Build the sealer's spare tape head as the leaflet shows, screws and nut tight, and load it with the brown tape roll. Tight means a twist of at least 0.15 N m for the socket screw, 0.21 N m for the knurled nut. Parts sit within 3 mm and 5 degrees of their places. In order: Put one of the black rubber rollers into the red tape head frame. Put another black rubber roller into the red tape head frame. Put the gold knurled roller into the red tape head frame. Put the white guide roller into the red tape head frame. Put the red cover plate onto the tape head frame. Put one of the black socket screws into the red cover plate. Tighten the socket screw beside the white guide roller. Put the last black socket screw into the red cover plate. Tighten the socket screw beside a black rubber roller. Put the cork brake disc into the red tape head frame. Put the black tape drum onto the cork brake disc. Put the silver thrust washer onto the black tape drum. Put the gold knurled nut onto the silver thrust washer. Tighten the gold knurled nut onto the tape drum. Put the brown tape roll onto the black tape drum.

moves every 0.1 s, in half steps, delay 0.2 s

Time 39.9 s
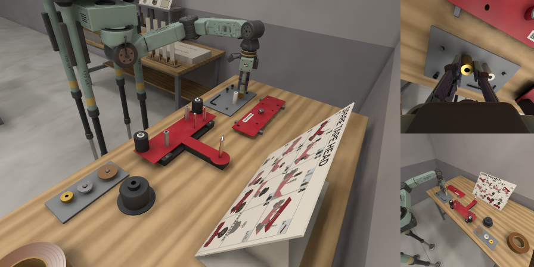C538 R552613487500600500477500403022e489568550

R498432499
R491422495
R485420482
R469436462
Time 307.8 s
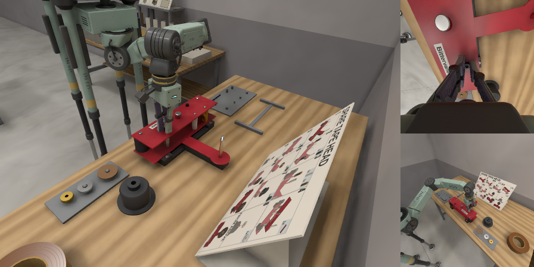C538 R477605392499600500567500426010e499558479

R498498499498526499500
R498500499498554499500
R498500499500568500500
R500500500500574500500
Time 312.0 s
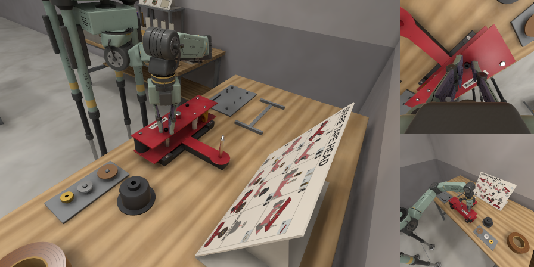C538 R477605392500600500402500479018e501570475

R501500498500462500500
R500500500500444500500
R499500502500438500500
R500500500500440500500
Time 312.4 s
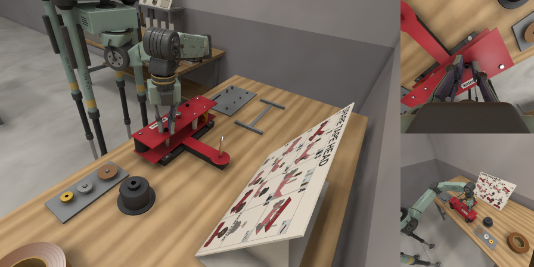C538 R477604392500600500408500461018e501569475

R500500500500440500500
R500500500499440502500
R500500500499440502500
R502500501500438500500
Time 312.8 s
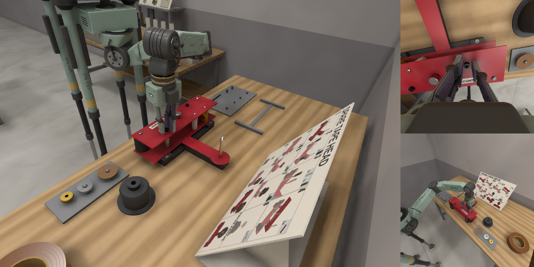C538 R477605392500600500431500428018e501567476

R501500503502438501500
R499500502502438501500
R500500500500440500500
R500500500500438500500
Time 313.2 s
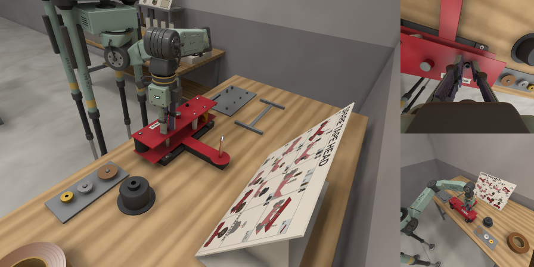C538 R477604392499600500471500404018e500564477

R500500500499438502500
R500500500500438500500
R500500500500440500500
R500500500500440500500
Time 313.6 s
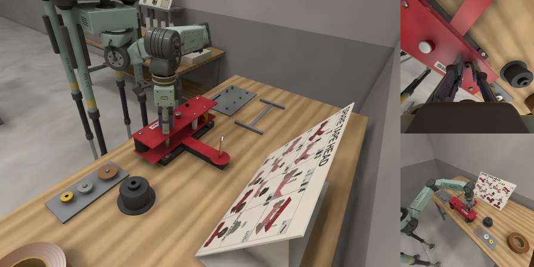C538 R477604392499600500523500403018e499559479

R501500498500438500500
R501500498500440500500
R500500500500438500500
R499500502500438500500
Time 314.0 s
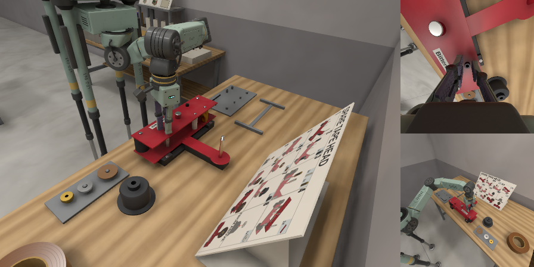C538 R477604392499600500563500423018e498556479

R500500500500440500500
R500500500499440502500
R500500500499440502500
R500500500500438500500
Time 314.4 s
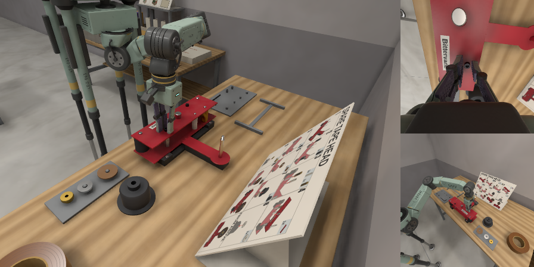C538 R477604392499600499589500455018e497553480

R500500500500438500500
R500500500500438500500
R500500500500454500500
R498500499500478500500
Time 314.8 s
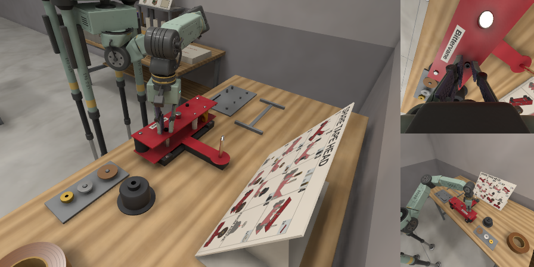C538 R477604392499600499600501506018e495547481

R500500500
hold
hold
hold
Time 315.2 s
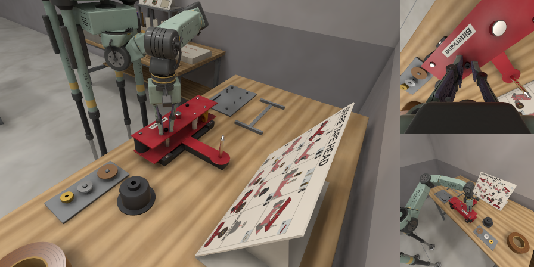C538 R477604392500600499598501521018e494546482

hold
hold
R500500500500500500482
hold
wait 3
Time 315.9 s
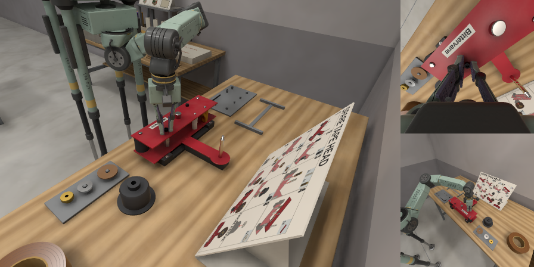C538 R477605392500600499598500521011e494546482

hold
hold
hold
hold
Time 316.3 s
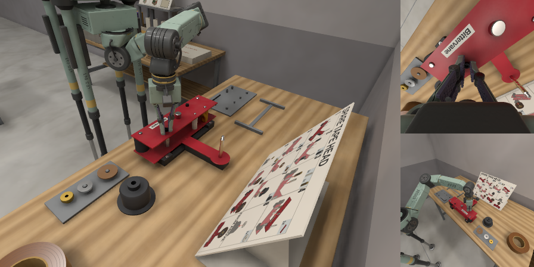C538 R477605392500600499598501521010e494546482

hold
hold
hold
R500500500
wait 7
R500500500500518500500
R500500500500550500500
R500500500500572500500
R500500500500578500500
R500500500500580500500
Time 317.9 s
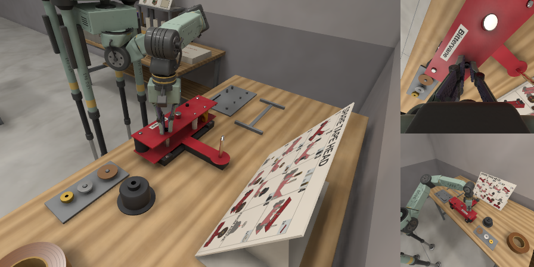C538 R477605392499600499599500489010e496550481

R500500500500578500500
R500500500500578500500
R500500500500578500500
R500500500500580500500
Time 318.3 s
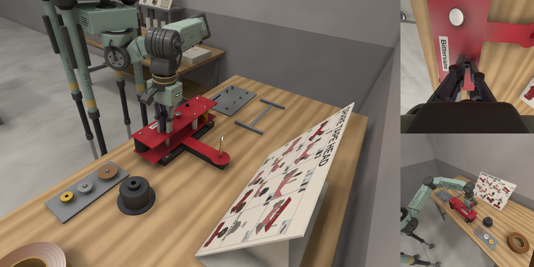C538 R477605392499600499576500435010e498555480

R500500500500580500500
R500500500498576499500
R500500500498578499500
R500500500500578500500
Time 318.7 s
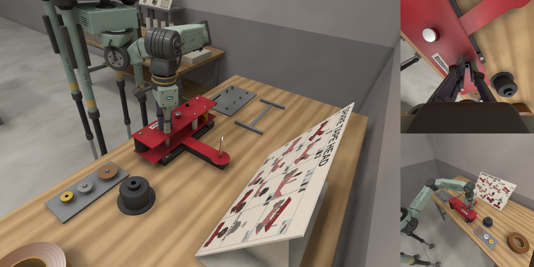C538 R477605392499600500532500405010e499559478

R500500500500578500500
R500500500500578500500
R500500500500578500500
R500500500498578499500
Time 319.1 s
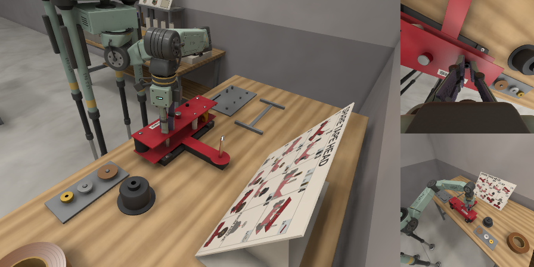C538 R477605392499600500467500406010e501565477

R500500500498578499500
R500500500500580500500
R500500500500580500500
R500500500500580500500
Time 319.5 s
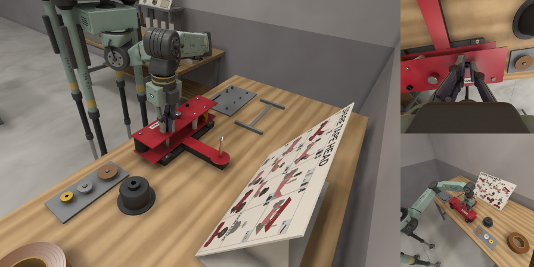C538 R477605392499600500420500440010e501569475

R500500500500562500500
R500500500500528500500
R500500500500506500500
hold
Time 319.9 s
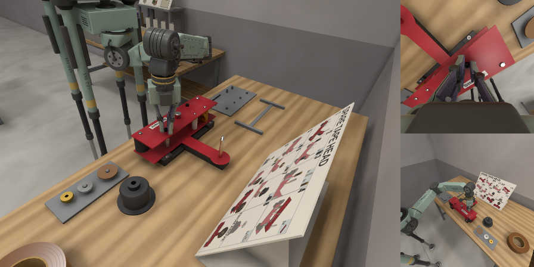C538 R477605392500600500402500479010e502571474

hold
R500500500500500500514
R500500500500500500508
hold
hold
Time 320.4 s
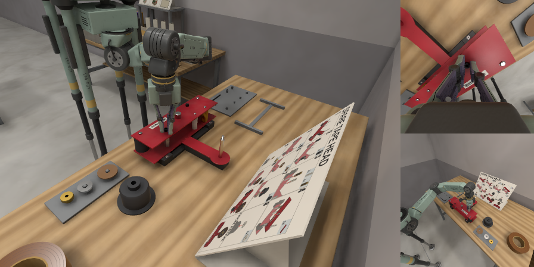C538 R477605392500600500402500480012e502571474

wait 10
R500500500
Re499488504
R500498500
hold
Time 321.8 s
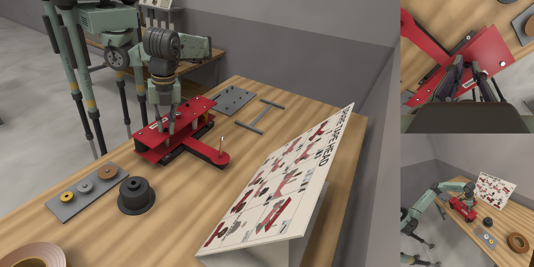C538 R477604392500600500402500479018e501570475

hold
hold
R500500500500486500500
R500500500500462500500
R502500501500444500500
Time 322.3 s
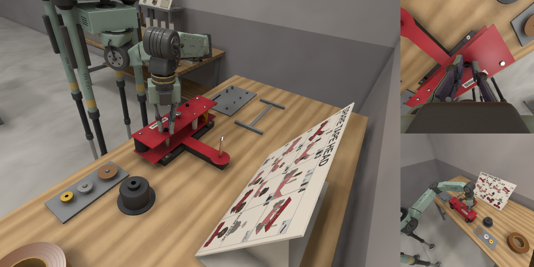C538 R477604392500600500402500478018e501569475

R502500501500440500500
R500500500500440500500
R498500499500440500500
R500500500500438500500
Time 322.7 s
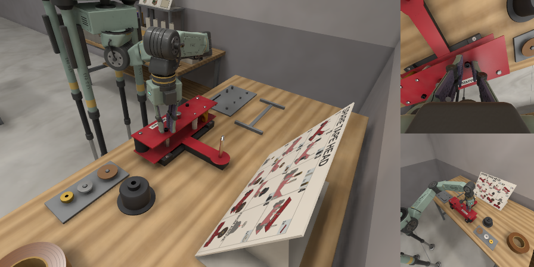C538 R477604392500600500416500446018e501567476

R500500500499438502500
R500500500499440502500
R500500500502440501500
R502500501502438501500
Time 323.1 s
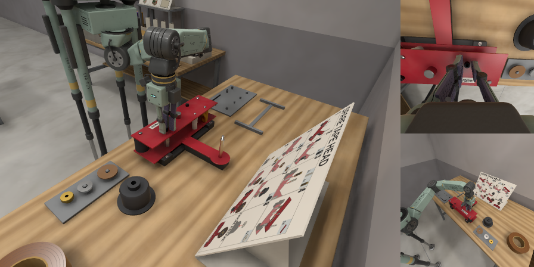C538 R477604392499600500449499414018e501564477

R502500501500438500500
R500498500500440500500
R498498499500440500500
R500500500500438500500
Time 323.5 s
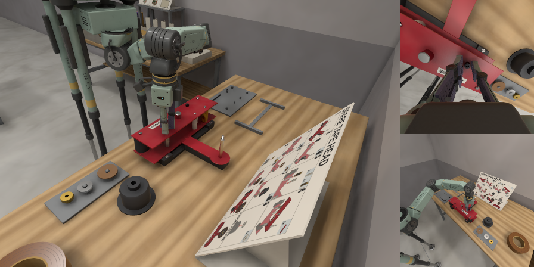C538 R477604392499600500499500400018e500560478

R500500500500440500500
R500500500500440500500
R500500500500438500500
R500500500499438502500
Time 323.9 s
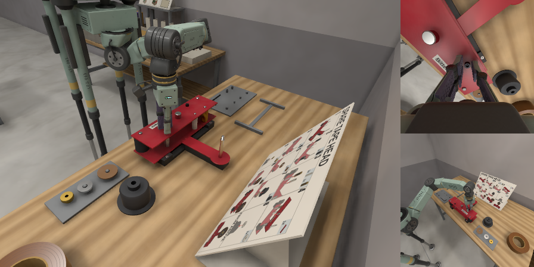C538 R477604392499600500544500410018e498556479

R500500500499440502500
R500500500500440500500
R500500500500440500500
R500500500500440500500
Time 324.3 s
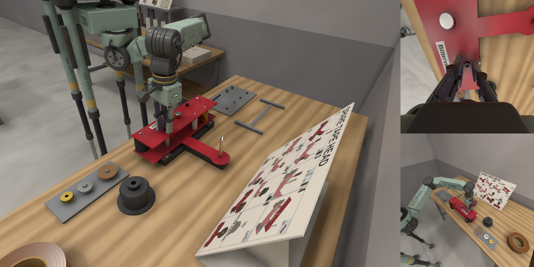C538 R477604392498600499576501435018e498554480

R500500500500440500500
R500500500500438500500
R500500500500438500500
R502500501500440500500
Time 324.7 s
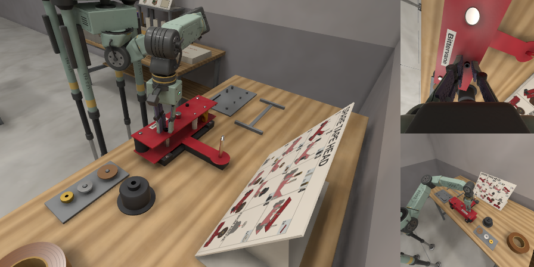C538 R477604392499600499598501482018e495548481

R500498500500452500500
hold
R500500500500496500500
hold
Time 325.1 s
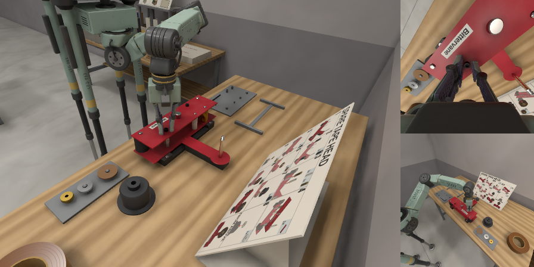C538 R477604392500600499598500519018e494545482

hold
hold
hold
hold
R500500500500500500482
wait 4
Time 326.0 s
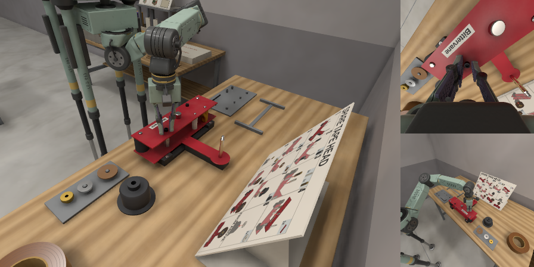C538 R477604392500600499598500520018e493545482

hold
hold
hold
hold
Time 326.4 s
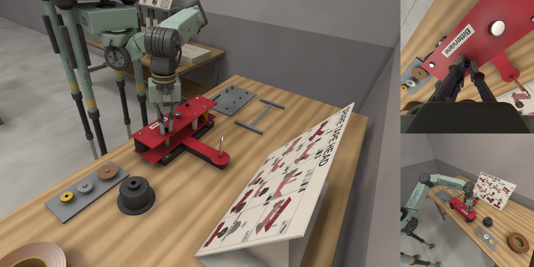C538 R477604392500600499598500521010e493545482

hold
hold
hold
hold
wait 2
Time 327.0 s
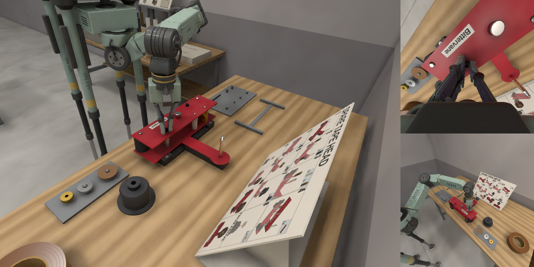C538 R478604392500600499598500521009e493545482

R501500498
hold
hold
hold
R500500500
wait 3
R500500500500518500500
R500500500500550500500
